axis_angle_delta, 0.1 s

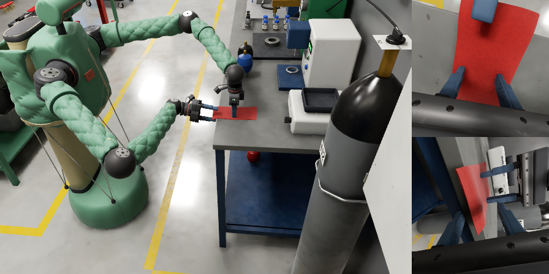R 787 -98 866, 98 -1 -17, 17 -1 98, 60. L 884 -81 875, 0 -1 -100, 0 100 -1, 55. Camera 953 -1377 1813, -13 75 -65, 99 13 -5

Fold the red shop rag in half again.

right position: 0.0 0.0 0.0; rotation: -0.92 -0.39 0.02 0.4; gripper: 2.2
left position: 0.0 0.0 -0.2; rotation: 0.81 0.36 0.46 0.2
